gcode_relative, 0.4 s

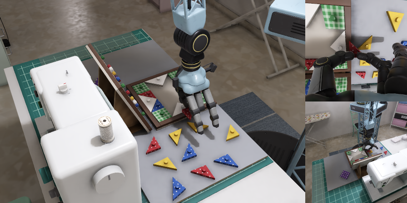R 338 301 79, -7 4 -100, -87 48 8, 5, tips 0 -17 158, 30 108 169, 0 12 160, -30 109 169. Camera 7 1019 863, 41 -60 -69, -84 -55 -2

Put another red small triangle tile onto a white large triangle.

G91 G1 X57.5 Y-6.0 Z-6.6 A0.1 B-0.3 C-0.9 S0.0
